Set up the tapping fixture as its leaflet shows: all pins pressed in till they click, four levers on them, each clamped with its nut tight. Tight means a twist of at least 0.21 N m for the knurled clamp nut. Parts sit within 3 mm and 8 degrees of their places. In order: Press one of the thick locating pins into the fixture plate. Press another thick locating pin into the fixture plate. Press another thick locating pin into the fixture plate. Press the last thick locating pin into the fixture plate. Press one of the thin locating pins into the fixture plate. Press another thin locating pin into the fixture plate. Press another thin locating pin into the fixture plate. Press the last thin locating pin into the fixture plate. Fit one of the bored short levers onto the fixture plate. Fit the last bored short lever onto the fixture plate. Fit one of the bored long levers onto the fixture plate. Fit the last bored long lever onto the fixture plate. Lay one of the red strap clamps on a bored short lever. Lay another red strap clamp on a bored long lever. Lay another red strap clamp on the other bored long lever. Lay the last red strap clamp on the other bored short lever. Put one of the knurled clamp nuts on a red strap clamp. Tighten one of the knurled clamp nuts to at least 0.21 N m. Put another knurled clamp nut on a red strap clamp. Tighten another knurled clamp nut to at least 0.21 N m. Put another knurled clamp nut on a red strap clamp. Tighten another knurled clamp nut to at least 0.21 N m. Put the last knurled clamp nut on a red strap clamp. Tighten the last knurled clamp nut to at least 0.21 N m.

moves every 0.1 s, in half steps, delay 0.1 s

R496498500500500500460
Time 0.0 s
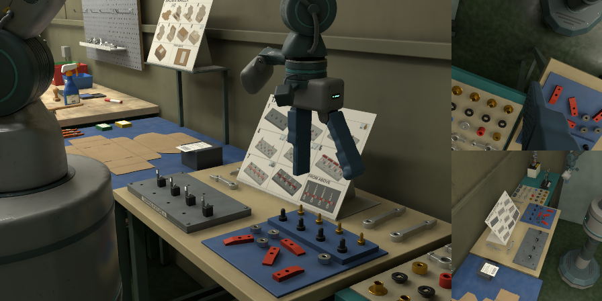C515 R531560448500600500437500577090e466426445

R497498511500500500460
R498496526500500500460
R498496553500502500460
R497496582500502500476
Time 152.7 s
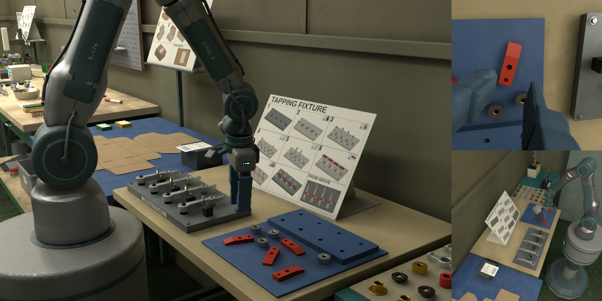C515 R505609536497599514475485596033e455468510

hold
hold
hold
hold
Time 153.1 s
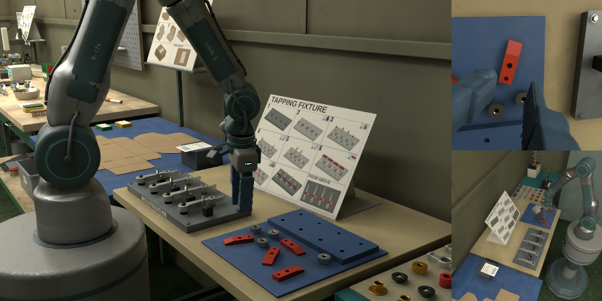C515 R506609537496599514475485596033e455468510

R497506499
R496516500
R497522499
R498526501
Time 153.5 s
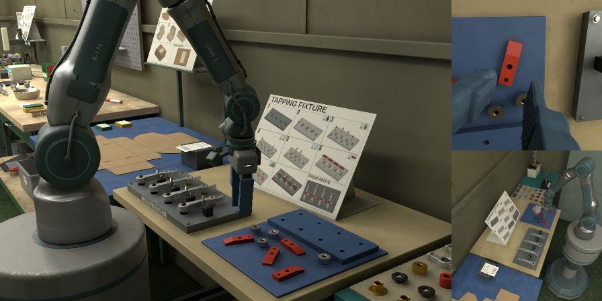C515 R505611537496599514475485596033e456469511

R498534501
R497542499
R497540499
R497534499
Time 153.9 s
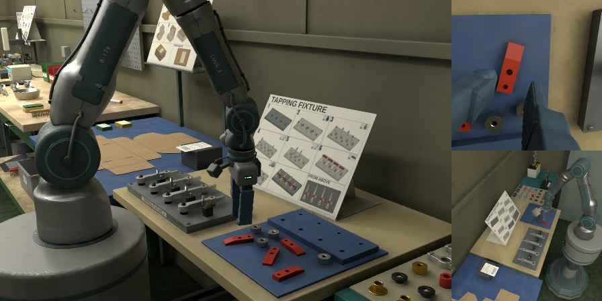C515 R506618537496599514474485596033e463472513

R497518499
hold
R497498499
R498498501
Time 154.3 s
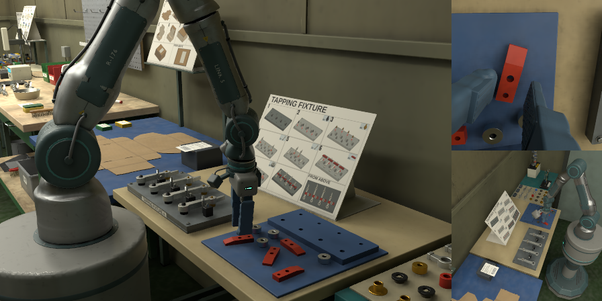C515 R506623537496599514475485596033e467474514

R498500501
R499512498
R499526494500498500500
R501532493
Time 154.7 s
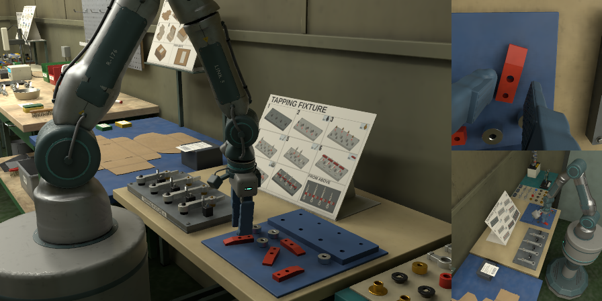C515 R506624537496599514474485596033e468475514

R503530492500498500500
R499520494
R498510496
R497504499
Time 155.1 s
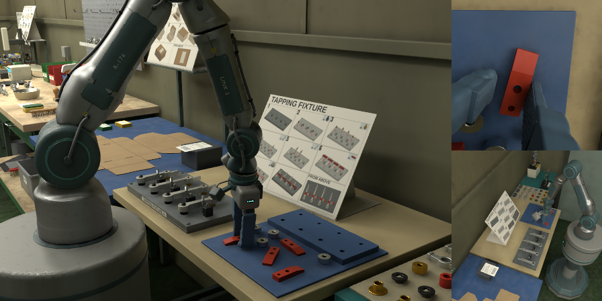C515 R506631535495599514473485595033e474479515

R496502500500500500467
hold
hold
hold
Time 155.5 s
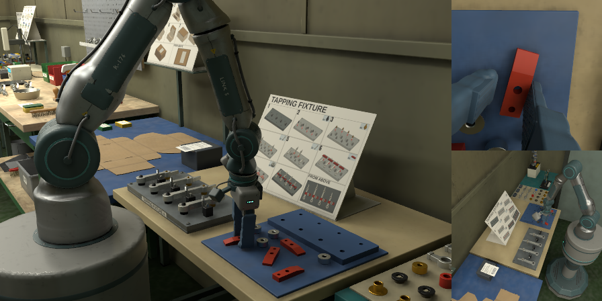C515 R506631535496599514473486595032e474479515

hold
R498500501
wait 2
R498486501
R497472504500502500500
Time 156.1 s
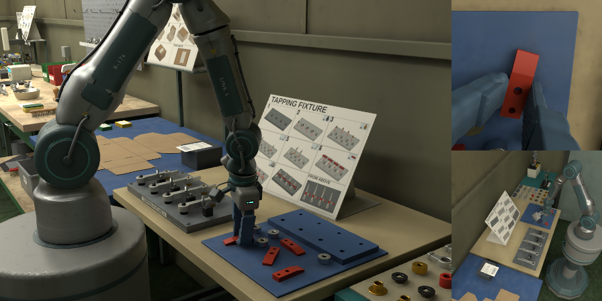C515 R506631535496599514473486595021e474479515

R490456512500512500500
R480448526500528500500
R466450549499550498500
R458456567499568498500
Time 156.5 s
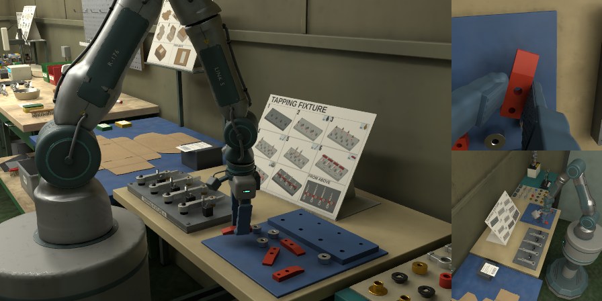C515 R505624538497599514483485597021e466474515

R456460572502574499500
R459464568502572499500
R460466563503568501500
R462472562503566501500
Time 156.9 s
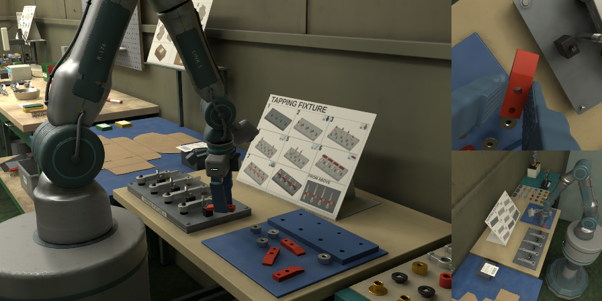C515 R496616552505599513532486594021e453469519

R461476560500566500500
R466482556500560500500
R470488547500550500500
R478500532503536501500
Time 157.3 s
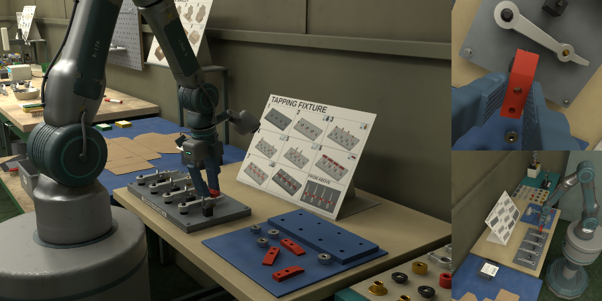C515 R489611565511599509570486569021e444467523

R487508518503524501500
R495508507
hold
R497498499500500500500
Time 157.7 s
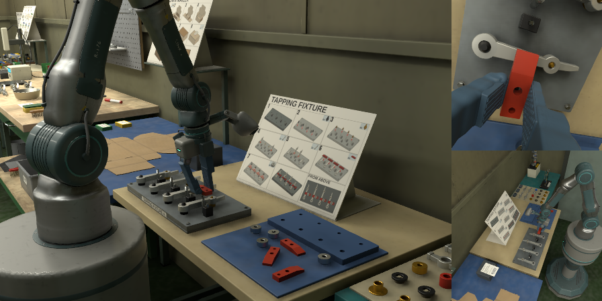C515 R486612570512599508582485555021e443468526

hold
hold
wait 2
R501496497
hold
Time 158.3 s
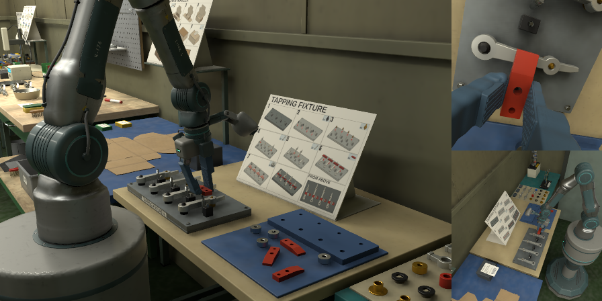C515 R485612570512599508582486555021e443468527

hold
R498498496
hold
hold
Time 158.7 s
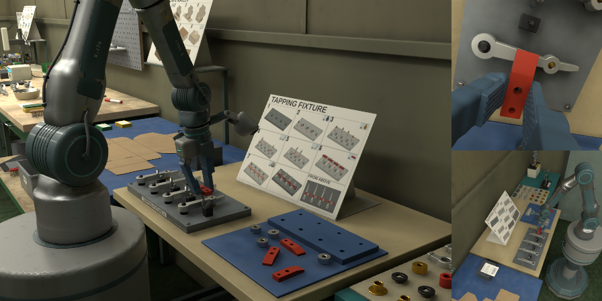C515 R486612569512599508582486555021e443468526

R500506496500502500500
R500516496
R500520496
R498516496
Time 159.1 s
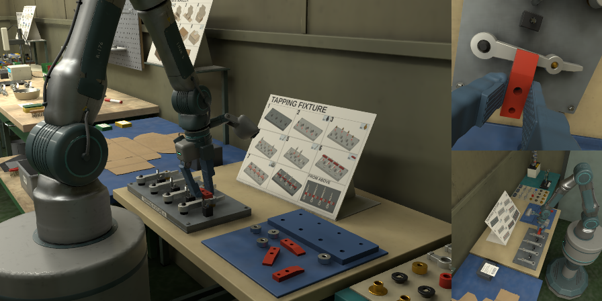C515 R486615569512599508583486554021e445469528

R495512496
R495508496
R500504496
R505502497
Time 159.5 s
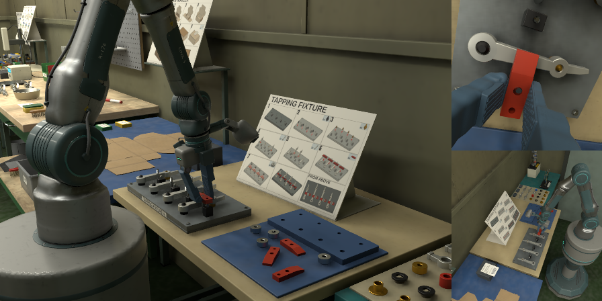C515 R486618569512599508583485554021e447470530

R503500501
R499500503
R496504500
R496508497
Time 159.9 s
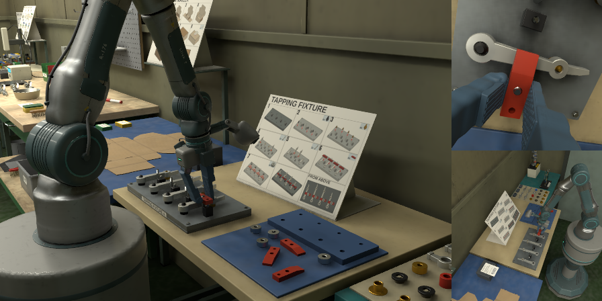C515 R486618569512599508583486554021e447470531

R497504495
hold
hold
hold
R499504498
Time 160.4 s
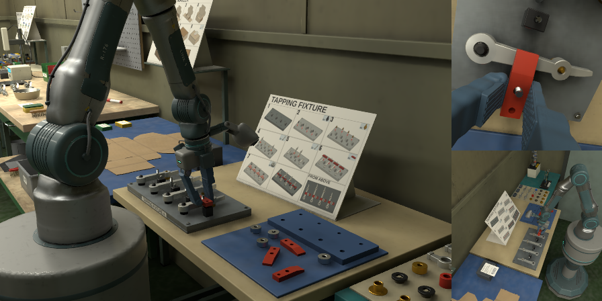C515 R486619569512599508583485554021e448471531

R499510498500500500510
R499508498500500500507
hold
R499500498
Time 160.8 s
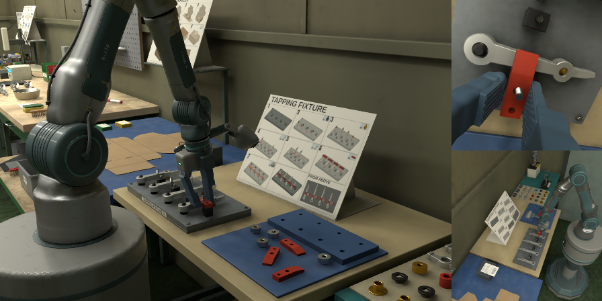C515 R486621569512599508583485554030e449472532

hold
hold
R500484500
R502468499500498500505
R504454491500490500500
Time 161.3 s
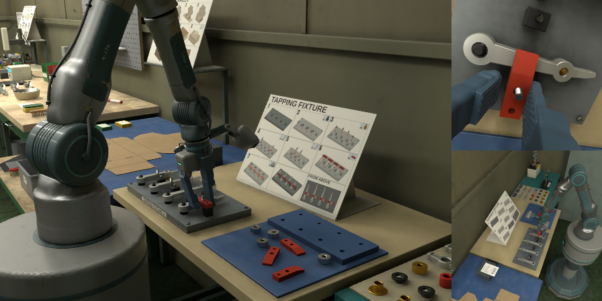C515 R486620569512599508583486554028e449471532

R511454481500480500500
R522470464500460500500
R530490449500444500500
R535500442500434500500
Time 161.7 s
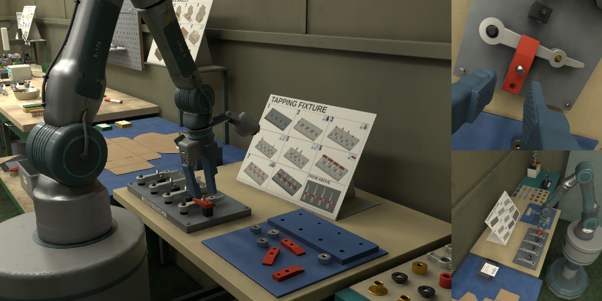C515 R488612565511599510573486567033e445468524

R536502439500432500500
R535506437500428500500
R536510434500424500500
R540510433500420500500
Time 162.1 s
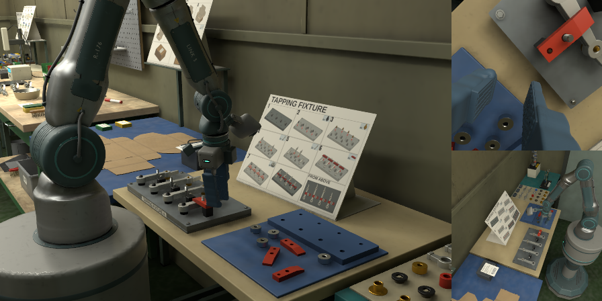C515 R496613553505599514534485593033e451468518

R544512428499416498500
R544514424499412498500
R543514422499410498500
R544514424498410501500
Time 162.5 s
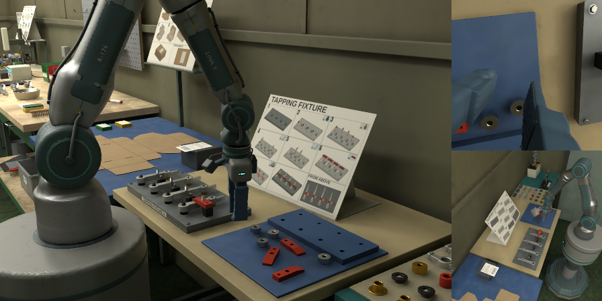C515 R505616538496599515475485596033e460471512

R545514425498412501500
R541514427497414499500
R535510437497426499500
R526510451497442499500
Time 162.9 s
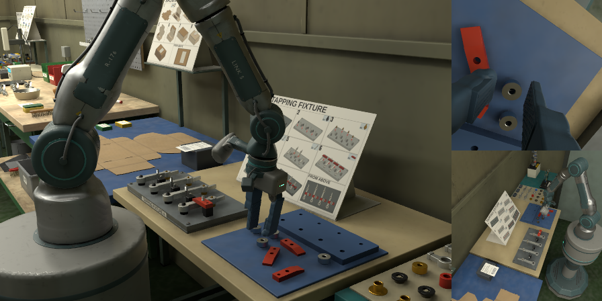C515 R515619522488599510423484562033e471476507

R518514469497462499500
R509518482497478499500
R504512494499490498500
hold
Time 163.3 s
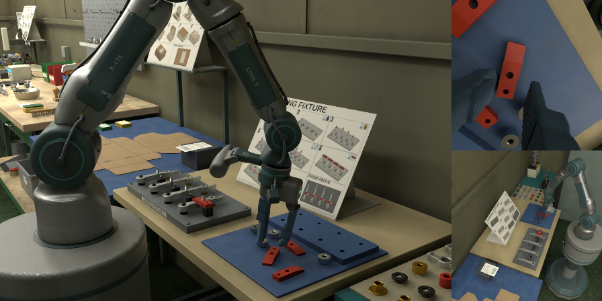C515 R519622514486599506408485535033e476479505

hold
hold
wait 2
R496496502
hold
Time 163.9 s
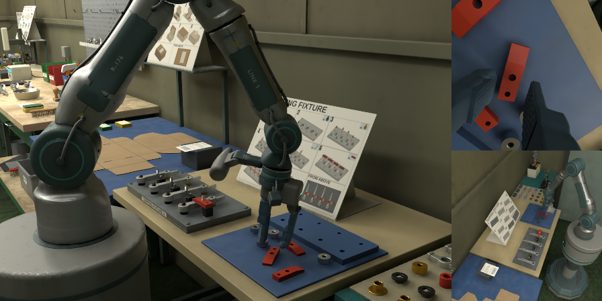C515 R520623514486599506407485534033e477479505

hold
R496498502
hold
hold
R498512496500498500500
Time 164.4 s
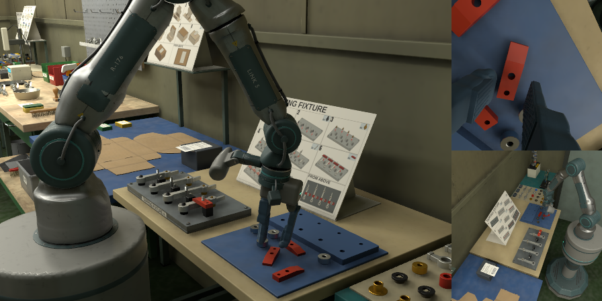C515 R519623514486599505407485534033e476479505

R500528496500496500500
R503536496
R505532497
R503520496
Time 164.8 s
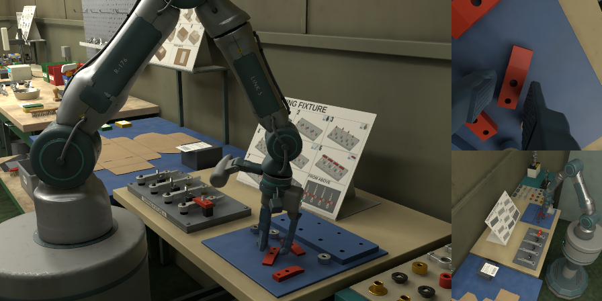C515 R520628514486599505407485532033e481482505

R499510498
R497504499500500500467
hold
hold
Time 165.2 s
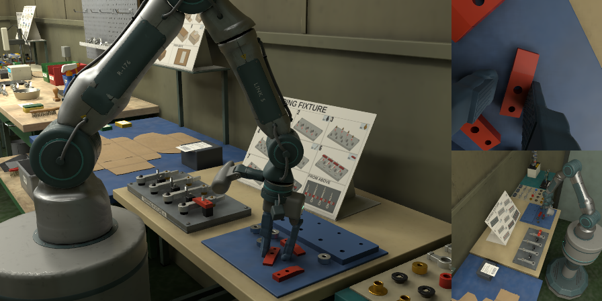C515 R521631513487599505406486532032e483484505

hold
hold
R496500500499500498500
hold
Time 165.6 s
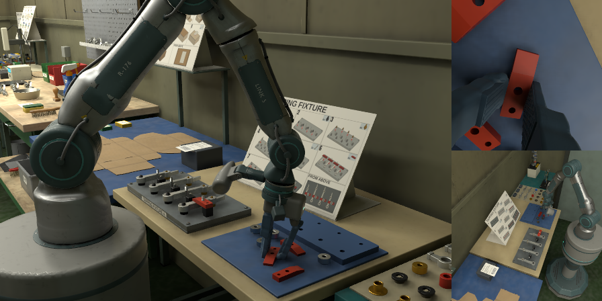C515 R521631513486599505407485532021e483484505

hold
R496486500
R495472503500502500500
R488458513500510500500
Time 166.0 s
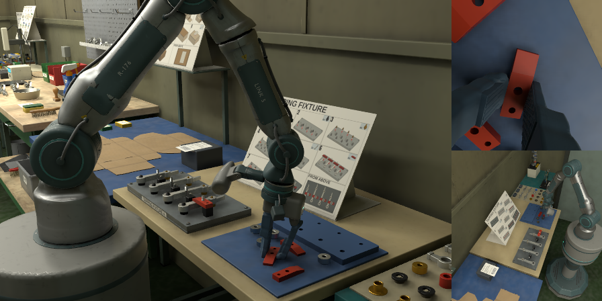C515 R521631513486599505407485532022e482484505

R478454527500522500500
R466460551500542500500
R455470570500560500500
R446476584500570500500
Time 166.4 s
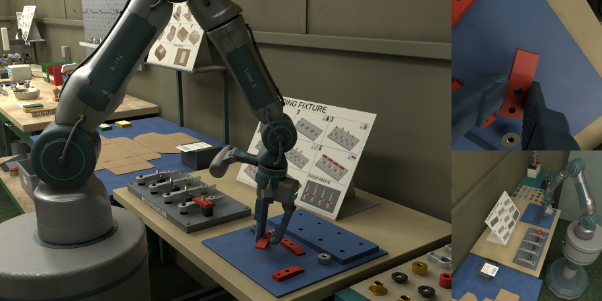C515 R517622519487599507413486548022e474478507

R440474589502574499500
R438472590502576499500
R440472589503576501500
R443474590503576501500
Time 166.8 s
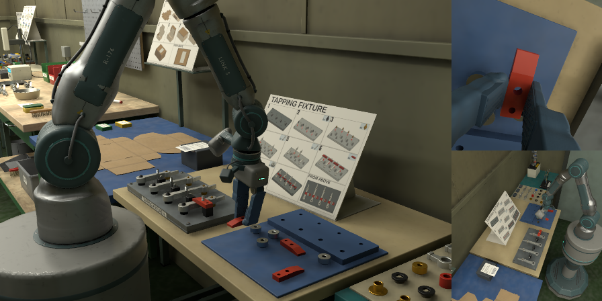C515 R504617539494599512456487589022e460471515

R443474590502576499500
R441476591502576499500
R442480588502574499500
R446486584502570499500
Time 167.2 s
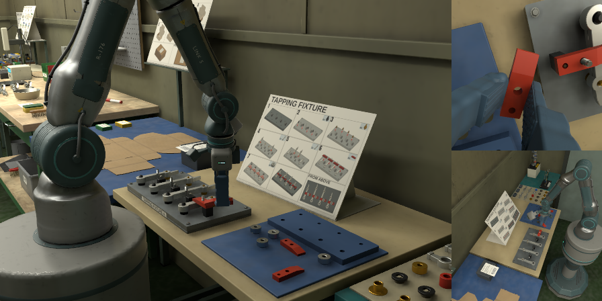C515 R494613556500599513502487599022e451468520

R449488580502566499500
R450490577503564501500
R452490577503564501500
R453492571502560499500
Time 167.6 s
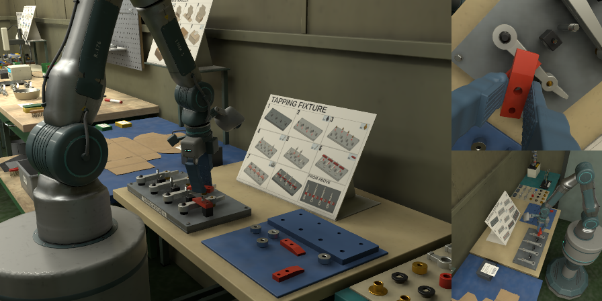C515 R483611573507599512549486586022e443468526

R459494564502552499500
R466498549502544499500
R478506532501530502500
R488512515501516502500
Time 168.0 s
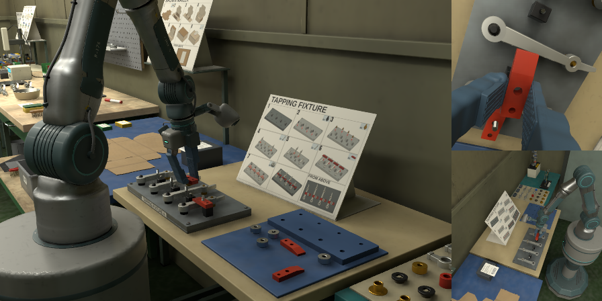C515 R474610587512599509578485561022e438469533

R495508507
hold
hold
hold
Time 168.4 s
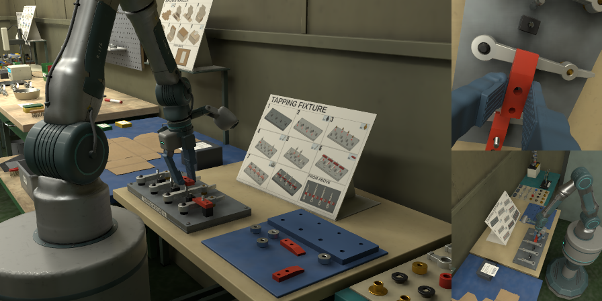C515 R473612589512599508582486555022e439470536

hold
R500498496
R502498495500502500500
hold
hold
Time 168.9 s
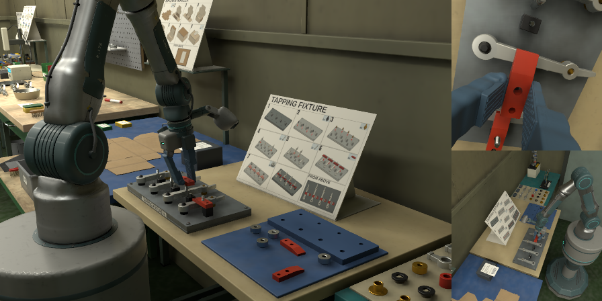C515 R473612589512599508582486555022e439470536

R501496497
hold
R500500496
R499508494
R499514494500502500500
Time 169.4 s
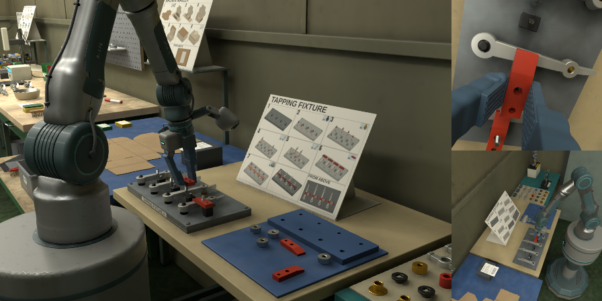C515 R473613588512599508583486554022e439470536

R500516496
R498514496
R495512496
R495508496
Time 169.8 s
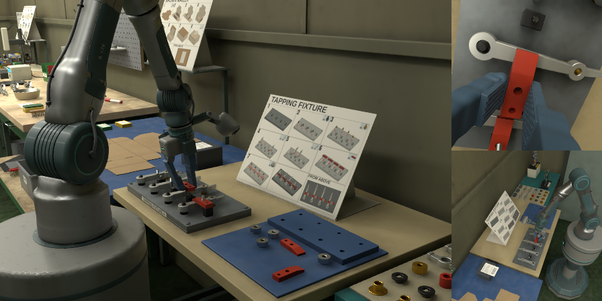C515 R473617588512599508583486554022e441472539

R502504495
R504502495
R503500501
R499500503
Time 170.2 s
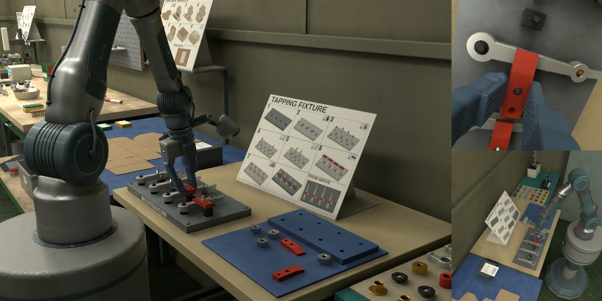C515 R473618588512599508583486554022e441472540

R496504500
R497506495
hold
hold
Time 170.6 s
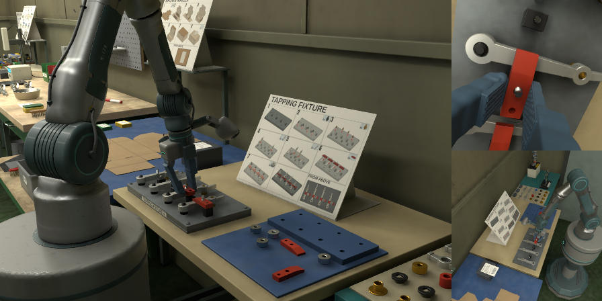C515 R473619588512599508583486554022e442473541

hold
hold
R498504496
R499508498500500500510
R499506498500500500507
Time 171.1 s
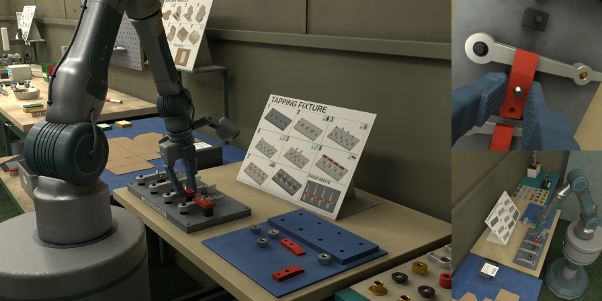C515 R473620588512599508583485554022e442473541

hold
hold
hold
hold
R501484497
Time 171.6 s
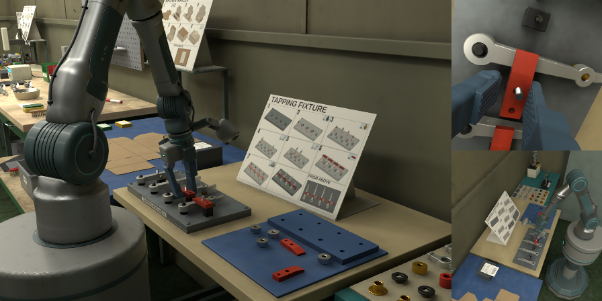C515 R473621588512599508583485554029e442474542

R503468496500498500504
R507456487500494500500
R515458472500488500500
R531472446500474500500
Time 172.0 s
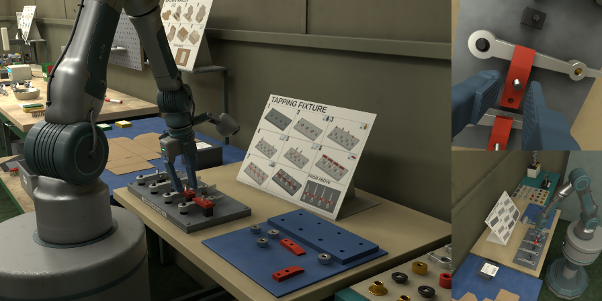C515 R474616587512599508582486555032e441471538

R543488422500462500500
R551496406500456500500
R553498401500452500500
R553500397500450500500
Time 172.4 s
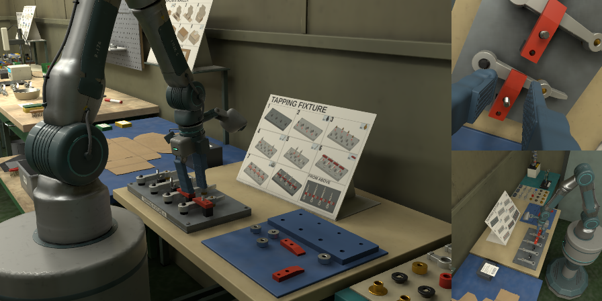C515 R483612571509599511563486576033e444467525

R555502397500450500500
R555506397499450498500
R555510397499450498500
R554512398497450499500
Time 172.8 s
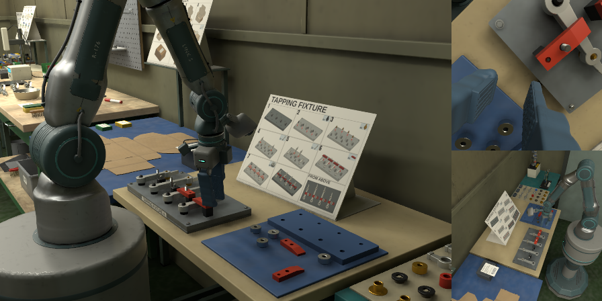C515 R495613550504599515532485593033e451468515

R555512397497450499500
R555512397497450499500
R554514398497450499500
R554514398497450499500
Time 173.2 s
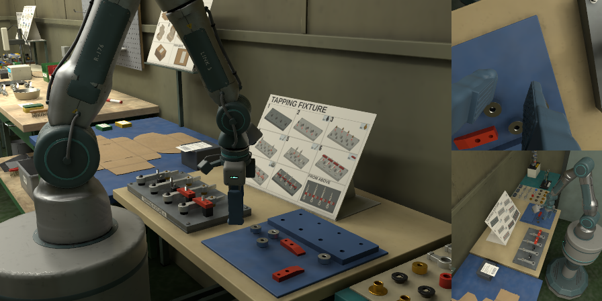C515 R506615531500599516501484599033e459470509

R554512398497450499500
R554512400497450499500
R554512403497452499500
R547512415497458499500
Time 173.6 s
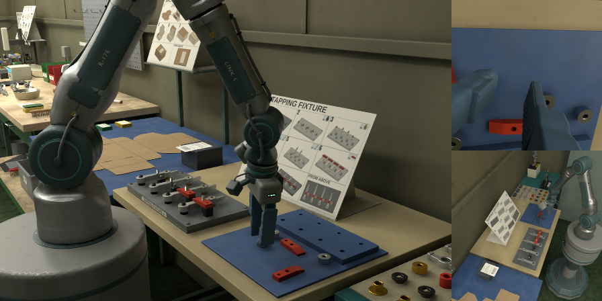C515 R517618510495599515466484593033e469474499

R535510433497466499500
R523514457497478499500
R513518473497486499500
R505512488
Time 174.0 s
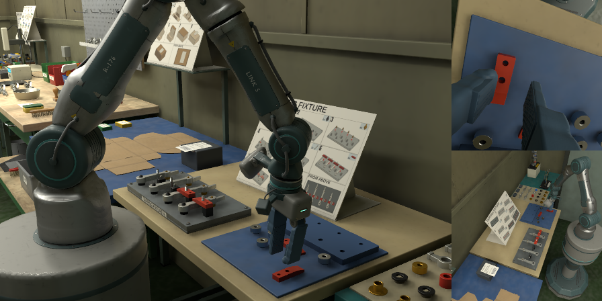C515 R525621495492599513444485581033e476479492

hold
hold
hold
hold
